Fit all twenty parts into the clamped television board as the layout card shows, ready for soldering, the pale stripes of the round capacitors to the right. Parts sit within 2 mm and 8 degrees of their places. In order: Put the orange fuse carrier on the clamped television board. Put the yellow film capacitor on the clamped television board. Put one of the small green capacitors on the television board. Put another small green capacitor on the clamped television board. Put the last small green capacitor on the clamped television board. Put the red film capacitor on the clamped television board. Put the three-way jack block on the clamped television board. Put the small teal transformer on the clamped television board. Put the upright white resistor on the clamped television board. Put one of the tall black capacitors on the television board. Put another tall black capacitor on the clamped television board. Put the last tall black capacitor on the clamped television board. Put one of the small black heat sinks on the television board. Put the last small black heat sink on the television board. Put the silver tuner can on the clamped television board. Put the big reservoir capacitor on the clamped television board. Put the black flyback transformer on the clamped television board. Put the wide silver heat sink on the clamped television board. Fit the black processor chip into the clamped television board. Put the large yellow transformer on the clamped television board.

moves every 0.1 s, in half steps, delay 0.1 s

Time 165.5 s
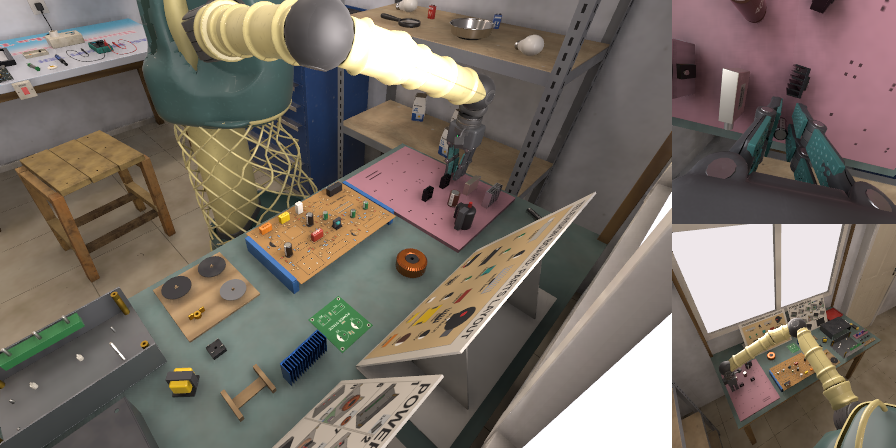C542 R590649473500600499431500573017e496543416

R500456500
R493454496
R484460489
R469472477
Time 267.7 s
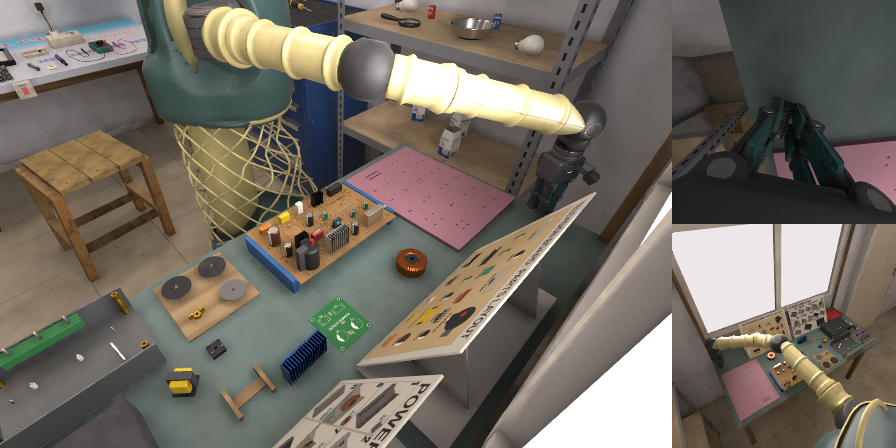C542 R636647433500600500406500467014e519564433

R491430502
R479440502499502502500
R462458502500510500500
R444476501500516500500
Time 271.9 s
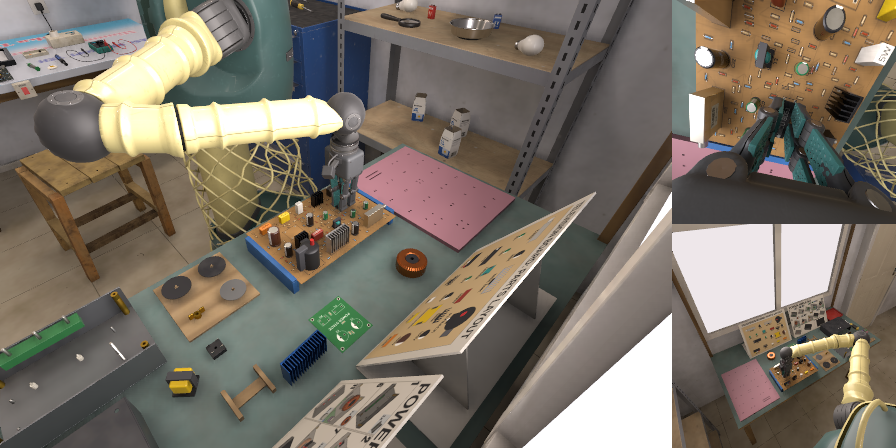C542 R508643432500600500431500573013e396572390

hold
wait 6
R499502502
R499504502
R499504502
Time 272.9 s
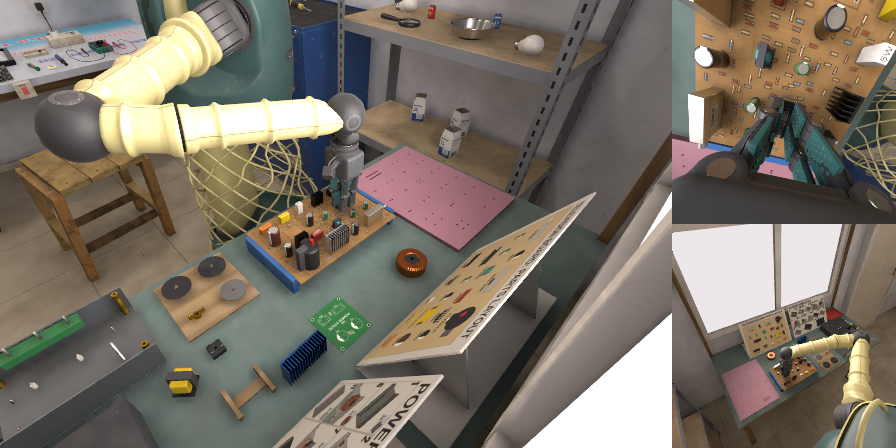C542 R508644432500600500431500573013e396572390

R501506502
R501508502
R499508502
R499510502
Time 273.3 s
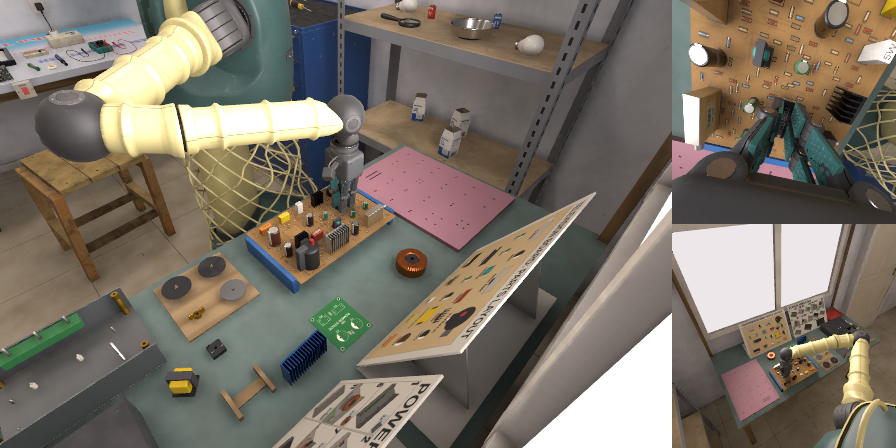C542 R508645432500600500431500573013e396571390

R499512502
hold
hold
R499510502
R499512502
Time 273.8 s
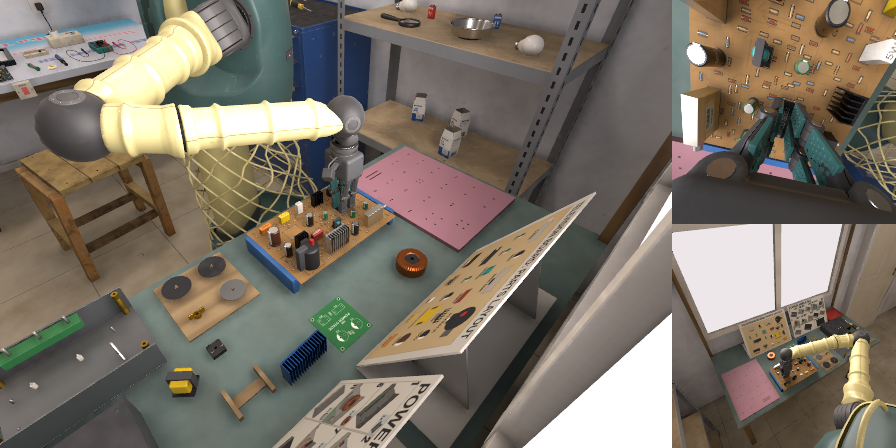C542 R508645432500600500431500573013e396572390

R499514502
R499514502
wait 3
R499512502
R499514502
R499516502
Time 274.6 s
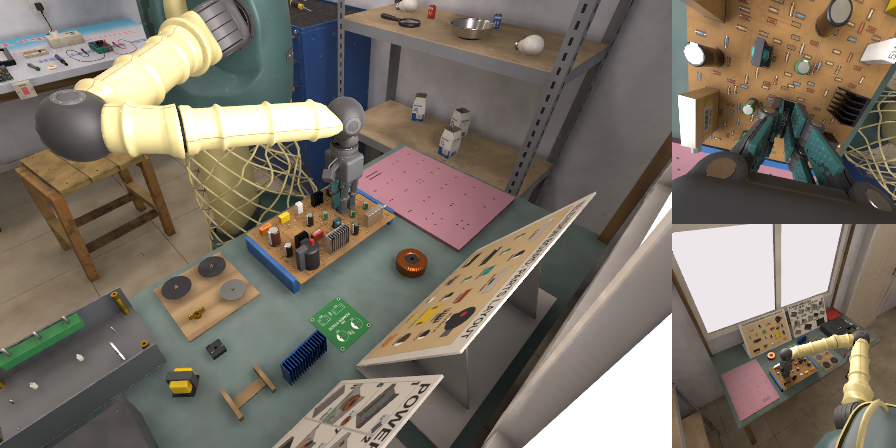C542 R508646432500600500431500573013e397571390

hold
R499518502
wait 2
R499510502
R499504502502500501514
R499502502500500500507
R502504501500500500500
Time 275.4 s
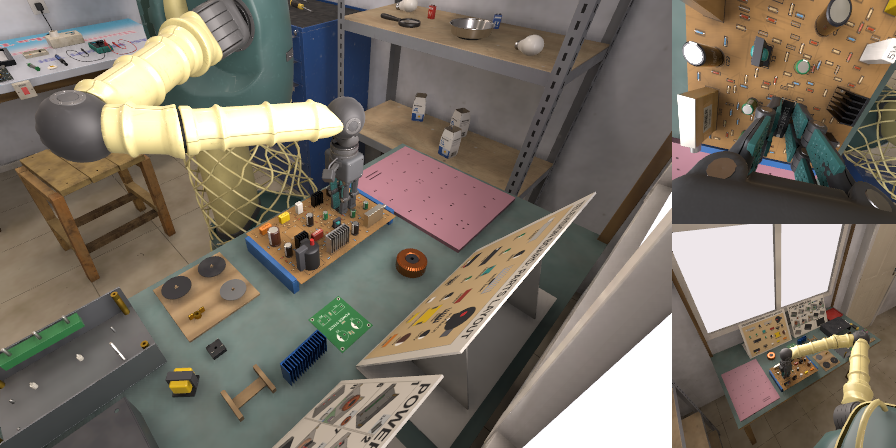C542 R508646432499600500431499573029e396572390

hold
R499504502
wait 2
R499498502
R499494502
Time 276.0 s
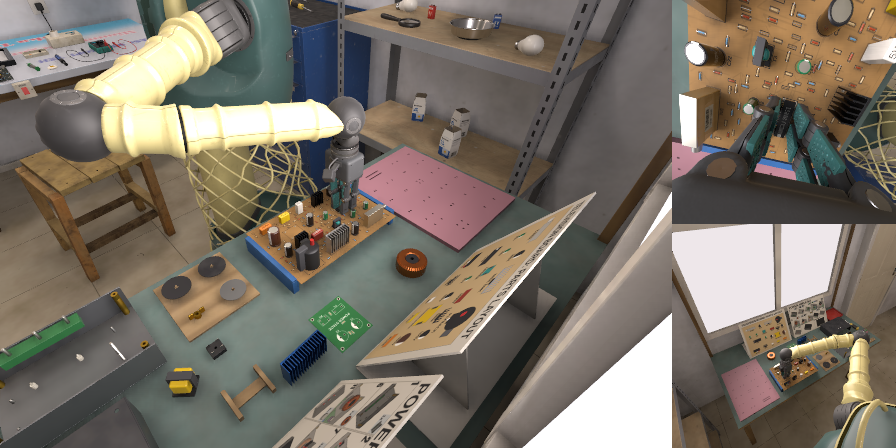C542 R508646432500600500431500573020e397571390

R499488502
R499486502
hold
hold
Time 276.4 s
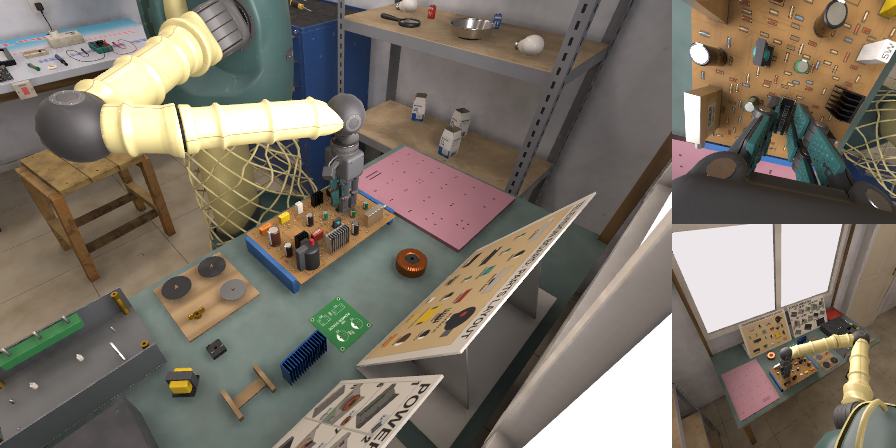C542 R508644432500600500431499573020e396572390

R499500502500500500480
hold
hold
hold
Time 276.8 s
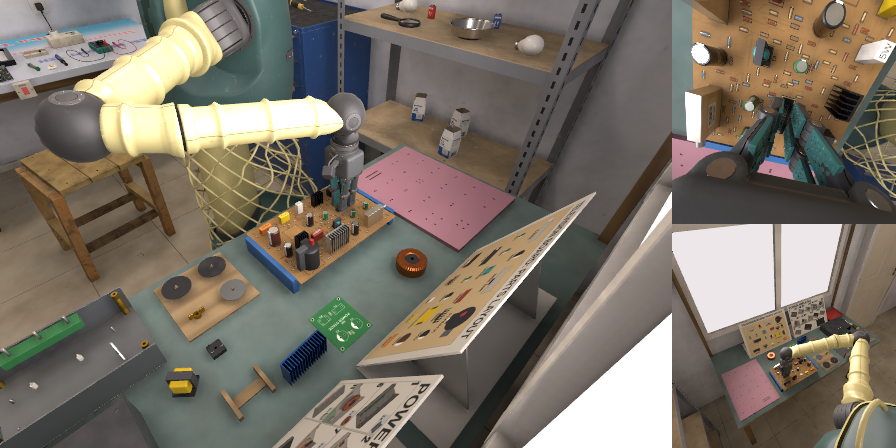C542 R508644432500600500431499573000e396572390

R502500501
R502502501
R499504502
R499506502
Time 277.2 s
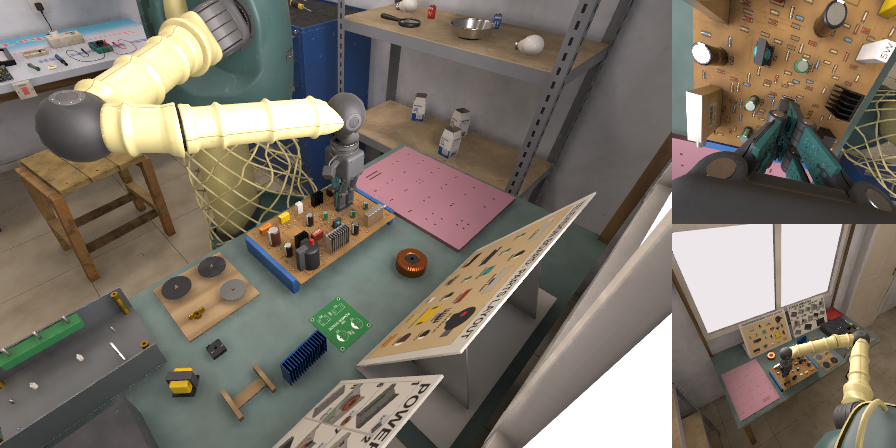C542 R508644432500600500431499573000e396571390

R500508500
R500508500
R500508500
R499510502
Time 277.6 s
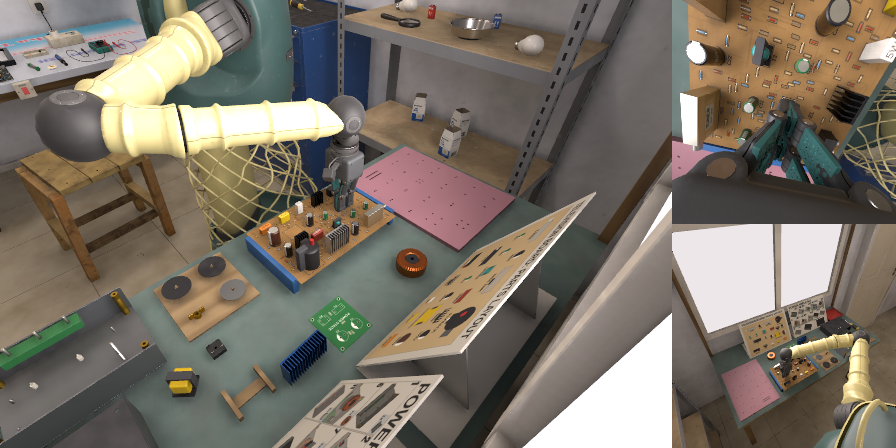C542 R508645432500600500431499573000e397571390

R499514502
hold
hold
R500506500
R499496502
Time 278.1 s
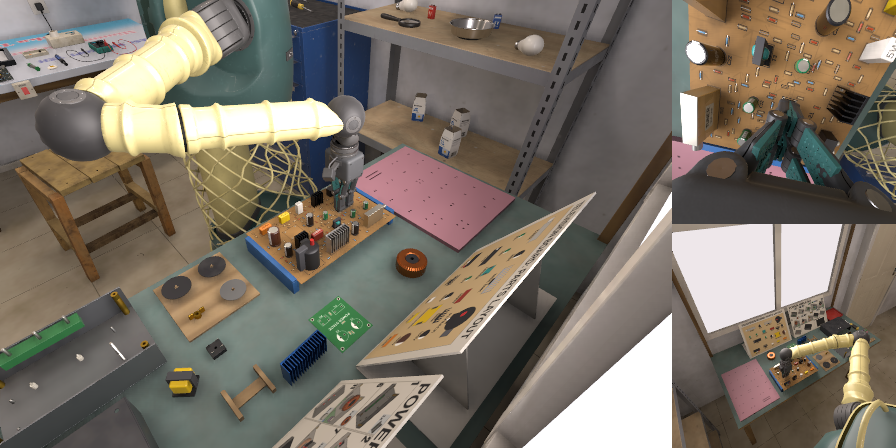C542 R508645432500600500431500573000e397571390

R499474502
R499452502
R499434502
R500428500
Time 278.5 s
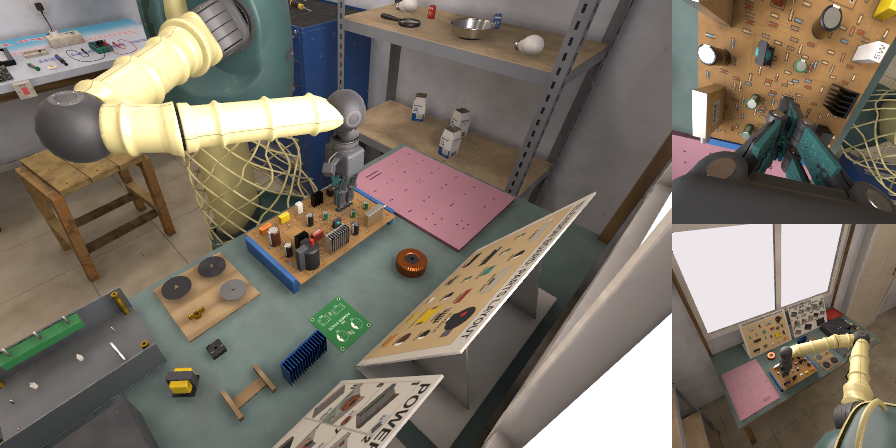C542 R508640432500600500431500573000e396572390

R494438492
R487452480499502502514
R477468464499508502507
R468482450500512500504e453524512
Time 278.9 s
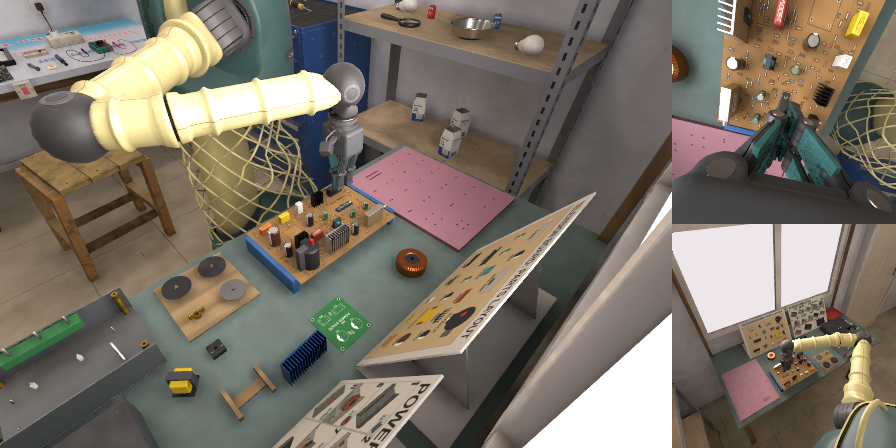C542 R506627430500600500432500573005e393573391

R459494432500514500500
R452498420499514502507
R450498418500516500500
R450500420498516499504
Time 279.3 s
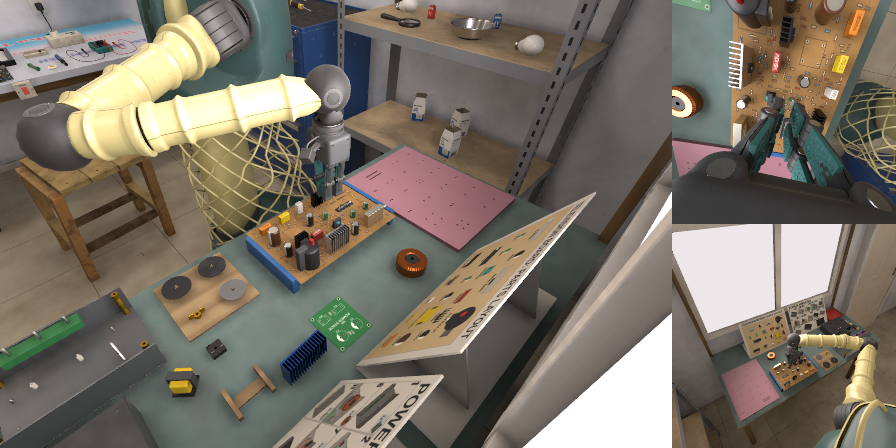C542 R498625416500600501439499579012e380580394

R448502419498516501500
R448504417499516502504
R447504415499516502500
R447502415498516501504
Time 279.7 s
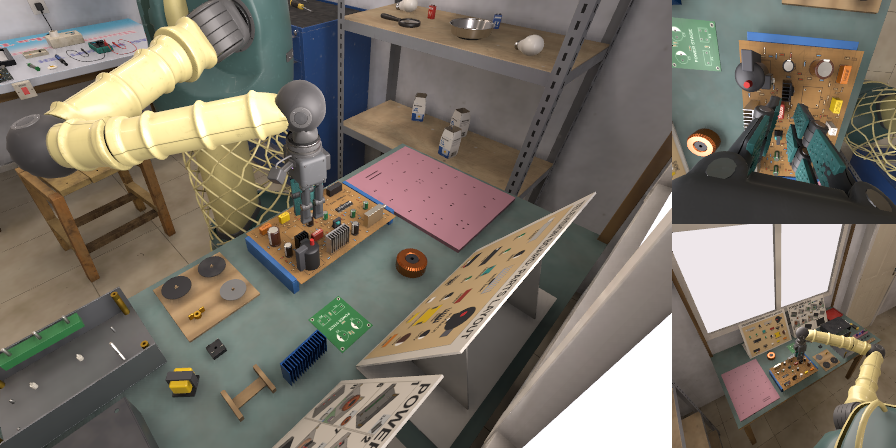C542 R487625398500600501449499586020e368587400

R446500417498516501500
R446498417498516499504
R446496417498516499500
R446496417498516501504
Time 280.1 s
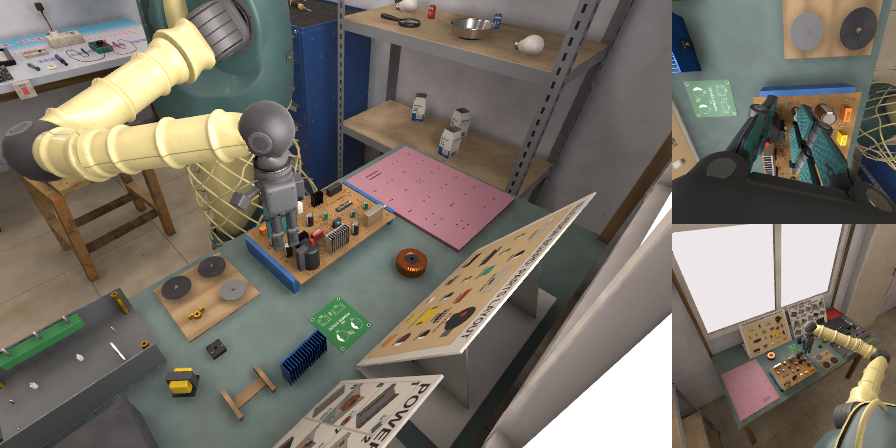C542 R475626379500600501460499592029e360592405

R448498417498516501500
R448500419498516501505
R448498419498518501500
R448496417498518501503
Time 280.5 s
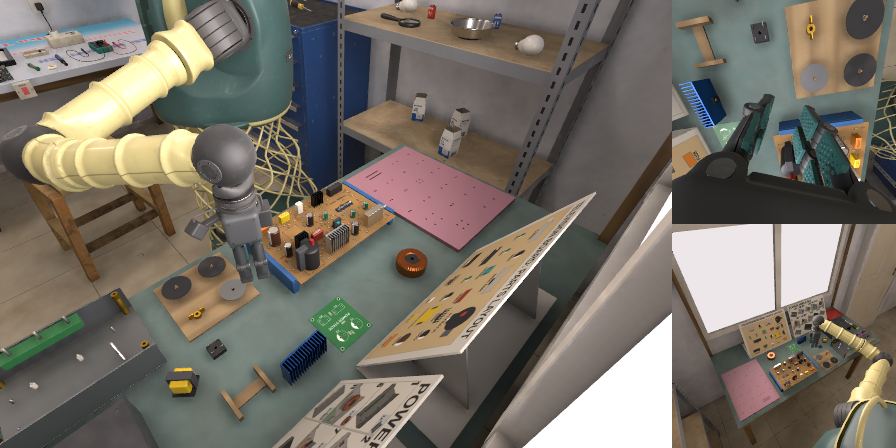C542 R463626360500600501471499596038e356594408

R448494417498516501500
R446494418498516501504
R447494421498516501500
R450494428498516501503
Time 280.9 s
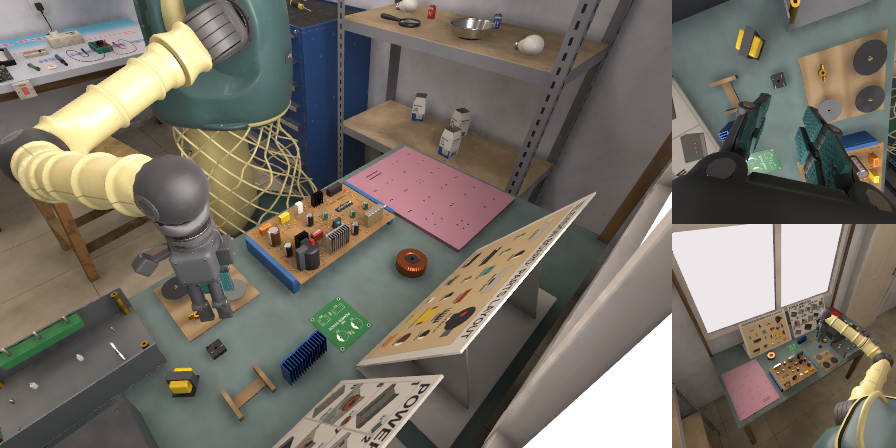C542 R451626341500600502484498599045e355595408

R459498439496514501500
R466504449496512501500
R477510464498510501500
R485516479498508501500
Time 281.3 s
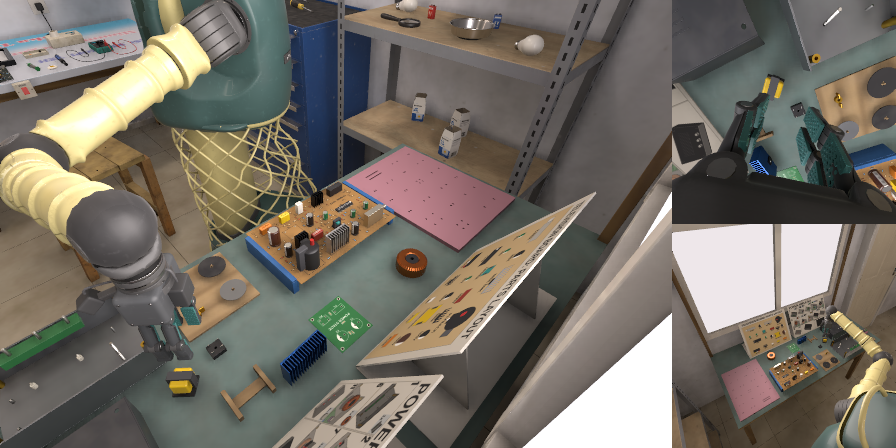C542 R441627325500600502495498600048e355594408

R491526487
R493536494498500499505
R498544499
R501546502500500500496
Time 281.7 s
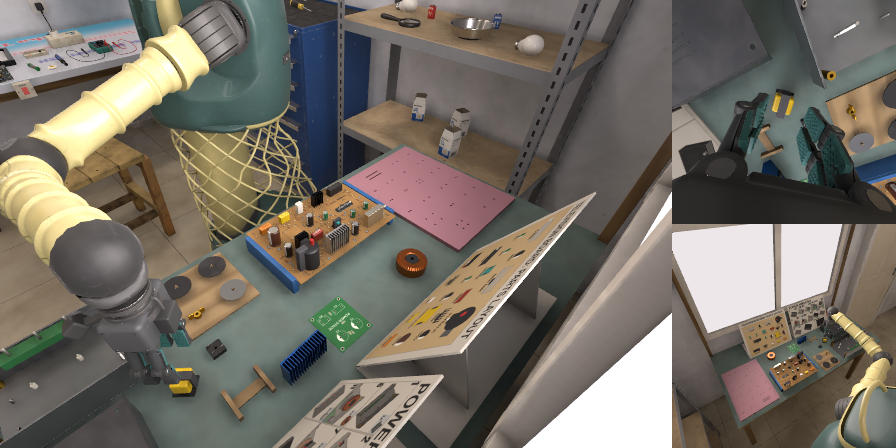C542 R438633320500600501498499600054e354595409

R505534505
R507520506
R507510506
hold
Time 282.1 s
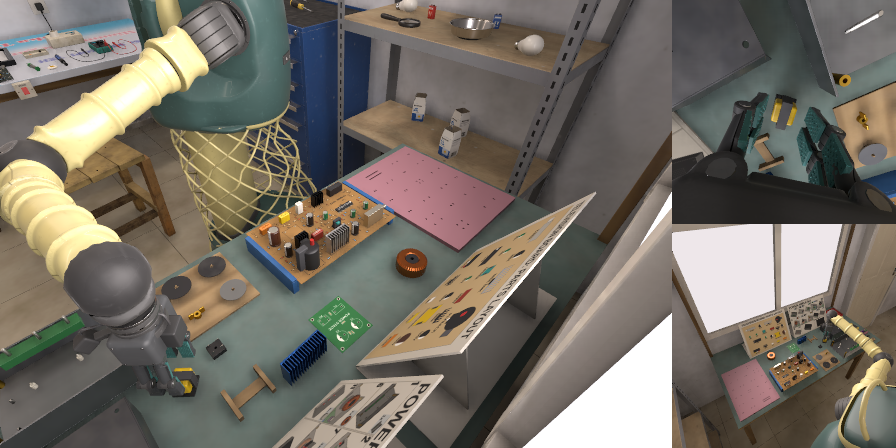C542 R437641320499600501498499600050e353596409

R505500505
hold
hold
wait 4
R507504506
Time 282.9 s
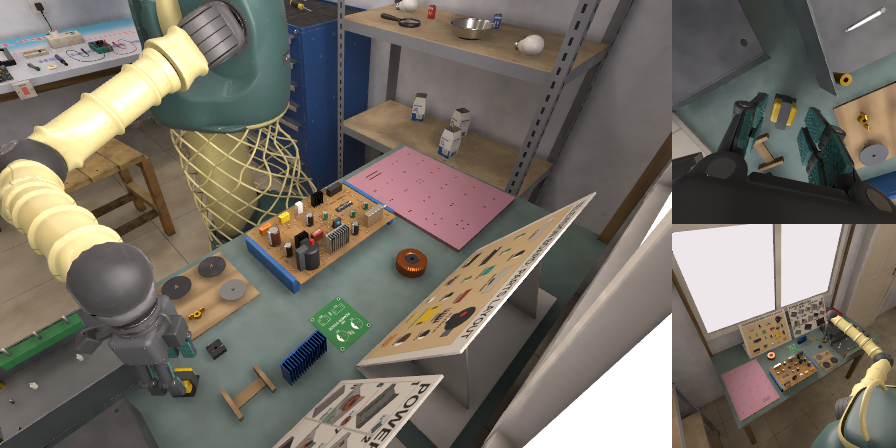C542 R438641320499600501498499600050e353596409

hold
hold
R505502505500498500503
R505506505500498500503
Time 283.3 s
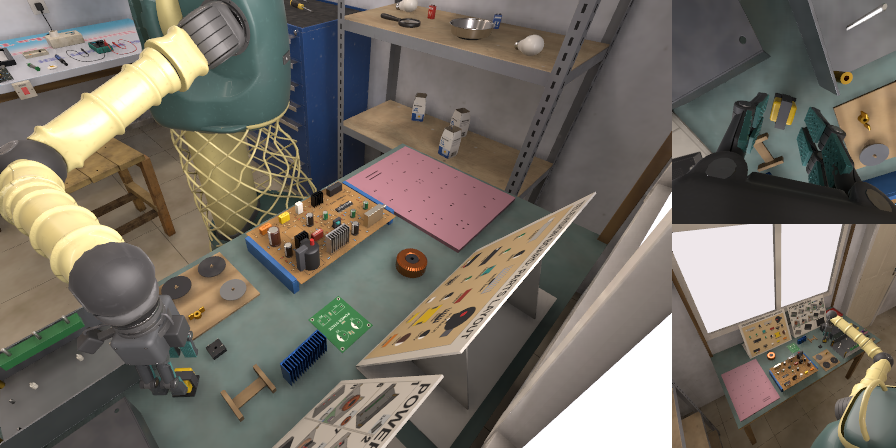C542 R438641320499600501498499600050e353596409

R503510505500500500494
R503518503
R503526503500498500492
R503528503500496500500
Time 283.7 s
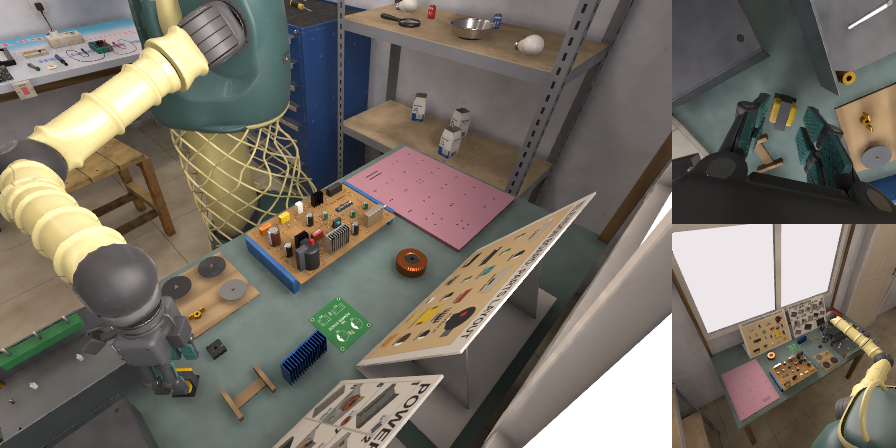C542 R438643320499600500498500600047e353596410

R503526503
R503520503
R503514505
R503508505
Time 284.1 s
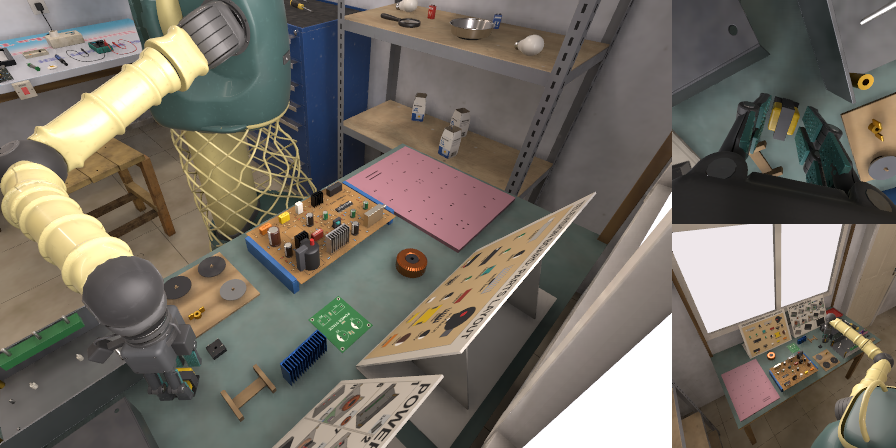C542 R438648320499600500497500600045e353596410

R503502505502498501503
R503500505502498501503
R505500504501498498479
hold
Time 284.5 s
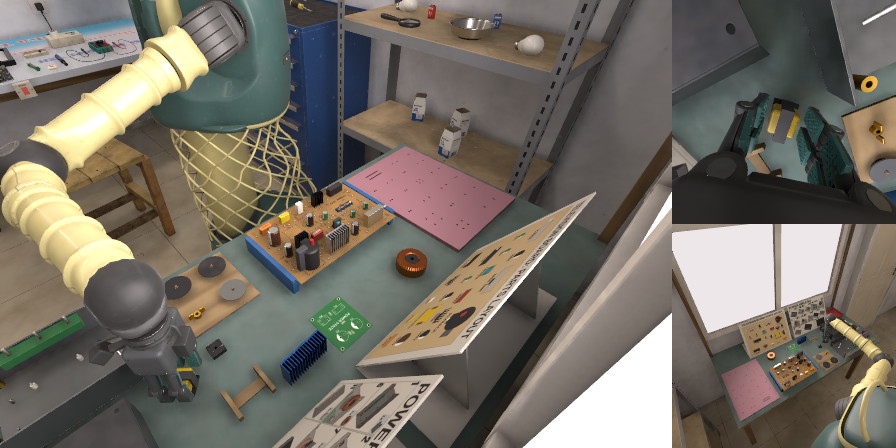C542 R438649320499600500496500600048e353596410

R503502505
hold
hold
R503502505502500501490
hold
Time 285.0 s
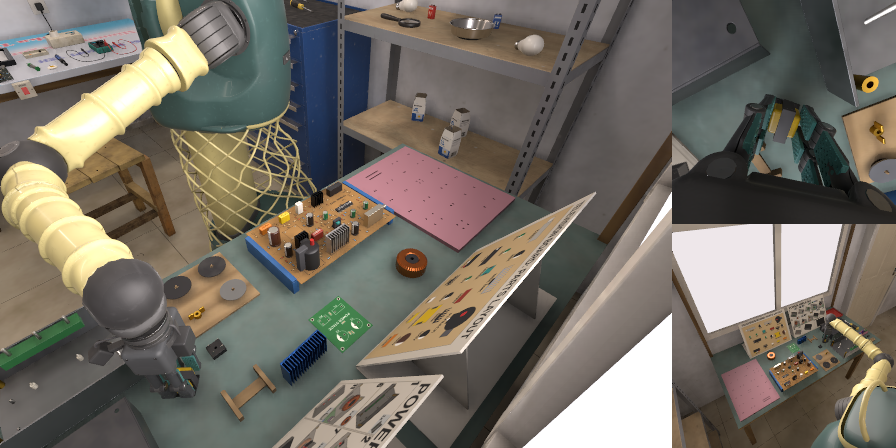C542 R438649320500600500496500600034e353597410

hold
R503494503500500500500
R503484503
R505468505
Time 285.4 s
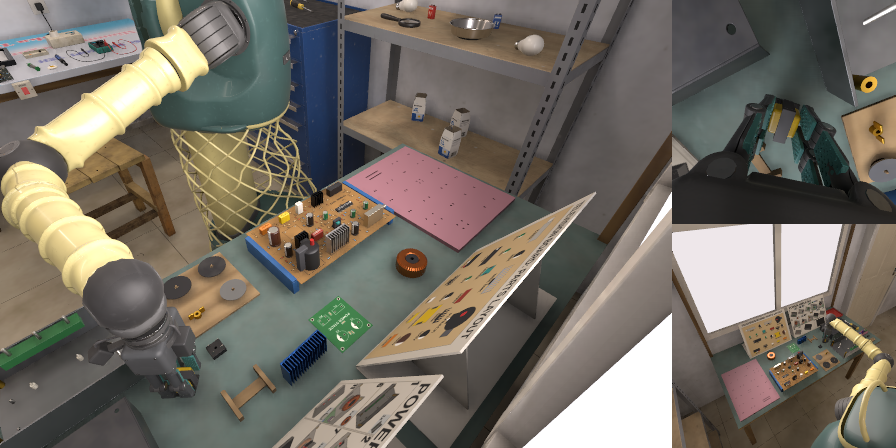C542 R438649320499600500496500600033e353597410

R506454508
R504438507
R504430509
R506434514
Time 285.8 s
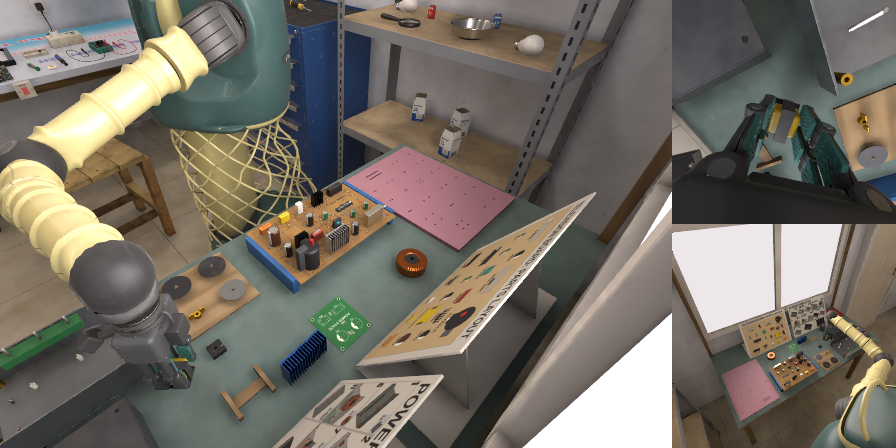C542 R438639320500600500496500600033e353596410

R512444522502498501500
R521462537502492501500
R525478551502486501500
R532488565502482501500
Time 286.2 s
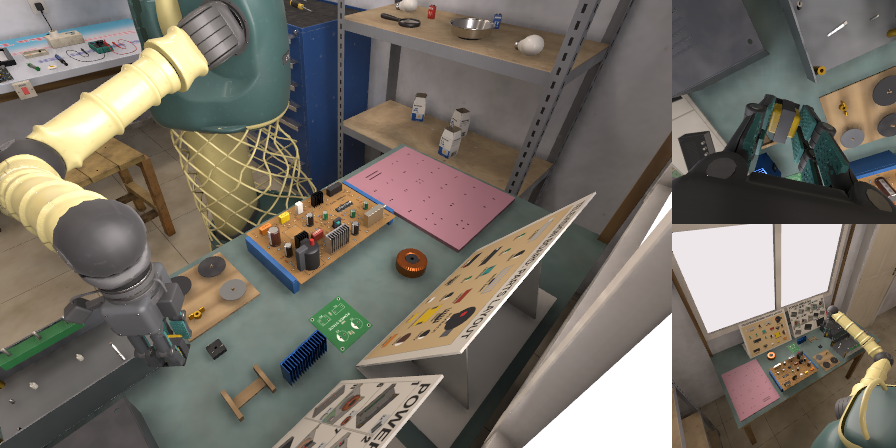C542 R440627325499600500494500600033e353595409

R536494579502480501500
R542498587502480501500
R544500589502480499500
R545500591502478499500
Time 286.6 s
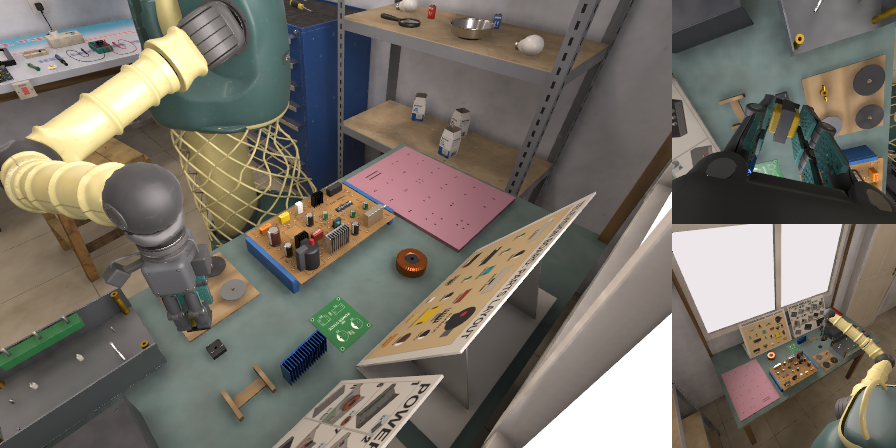C542 R446626340499600499480501598033e351596411

R546502594502478499500
R546502594502478499500
R543504593504478501500
R542504595504478501500
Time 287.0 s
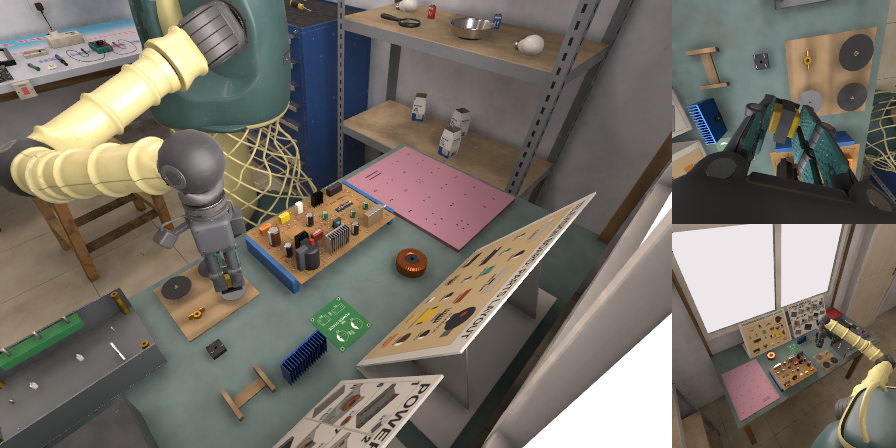C542 R455625360500600499465501594033e350597412

R544504595502478499500
R546502594502478499500
R546500590502478499500
R544504587502478501500
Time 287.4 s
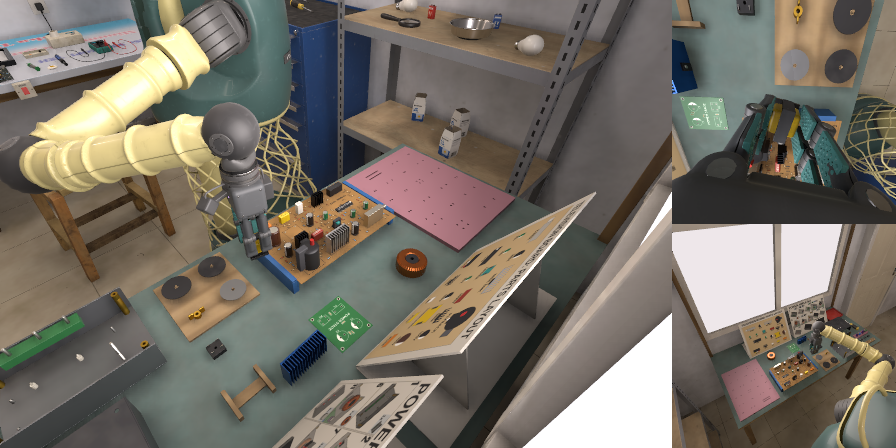C542 R464625381499600499450501587033e352597410

R541506582502480501500
R535508574504482499500
R528510562504484499500
R521516545502486499500
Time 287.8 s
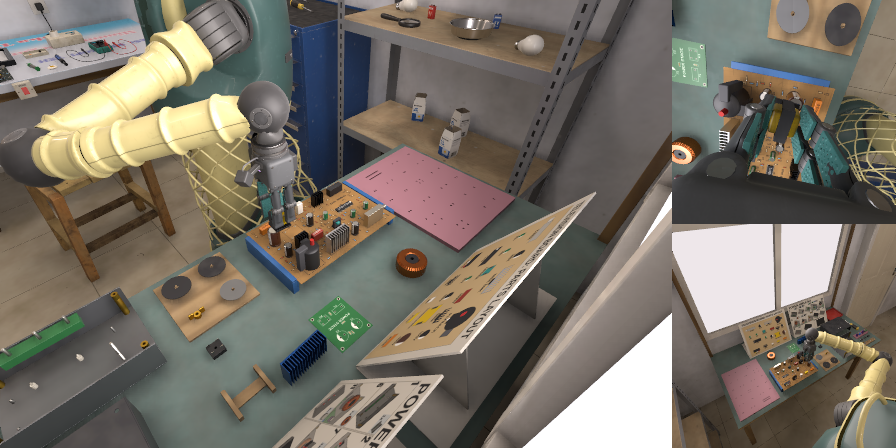C542 R473625400499600499437500578033e357594407

R515522527502488499500
R509530513
R507536510
R507538510
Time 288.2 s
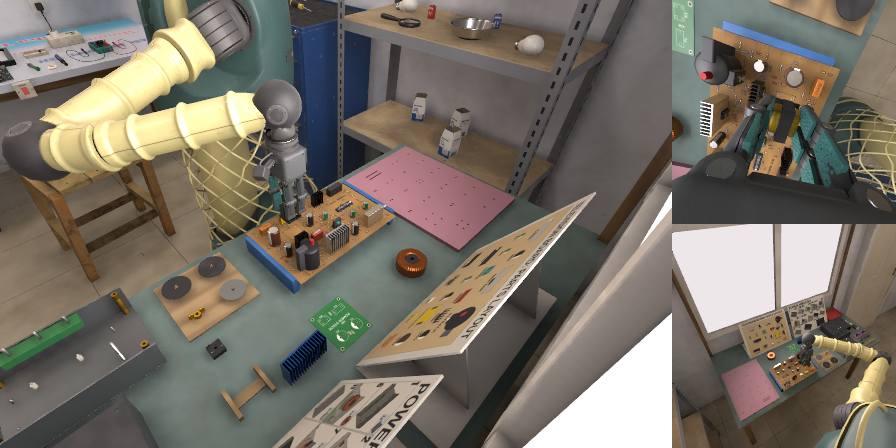C542 R477629408499600500431499573033e359593406

R506538508
R502530507
R500518506
R501508504
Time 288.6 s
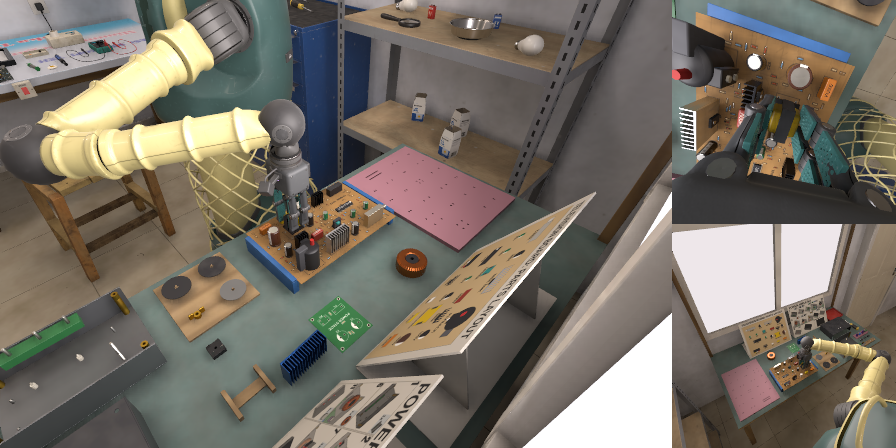C542 R478637409499600501431499573033e359593405

hold
hold
hold
hold
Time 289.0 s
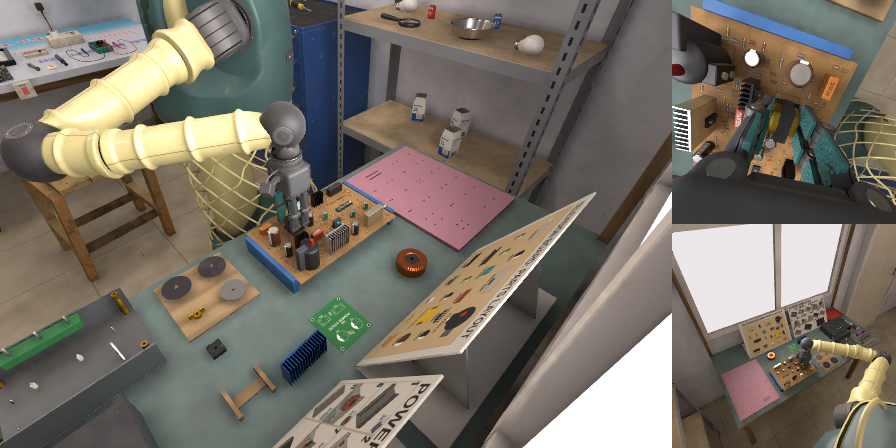C542 R478638410500600500431500573033e359593406

hold
hold
hold
hold
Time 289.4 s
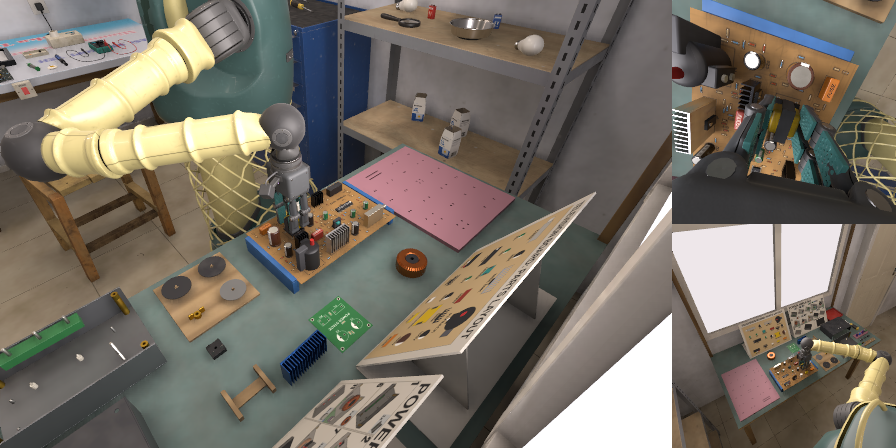C542 R478639409499600500431499573034e358593406

R501498504
R501502504
R501504504
R501508504
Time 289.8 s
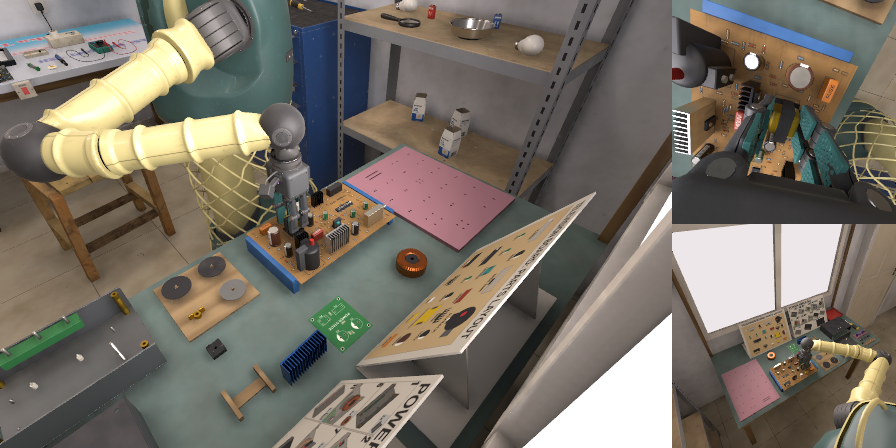C542 R478639409499600500431500573034e358593406

R501510504
R499512504
R499514504
R499514504
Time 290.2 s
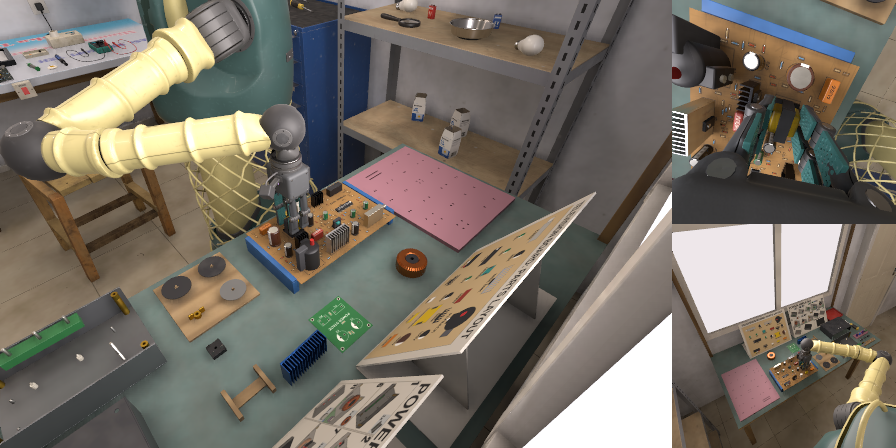C542 R478640409499600499431500572033e358593406

R501514504
R501516504
hold
hold
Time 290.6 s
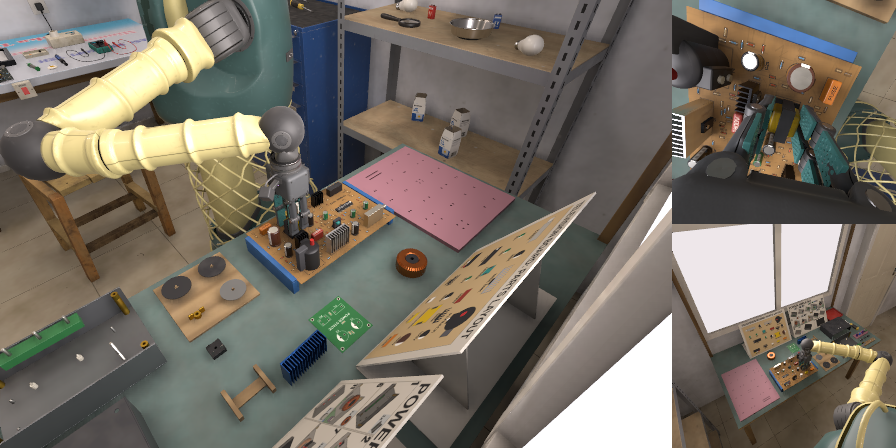C542 R478641409500600499431500572034e358593406

R501518504
R499520504
hold
R499522502
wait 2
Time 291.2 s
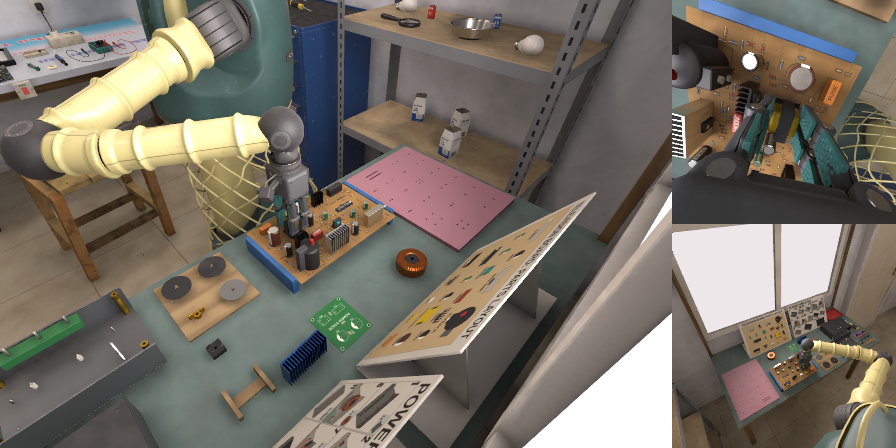C542 R478641409500600500431500572034e358593406

hold
R501514502
R501508502499502502515
R501506502499502502506
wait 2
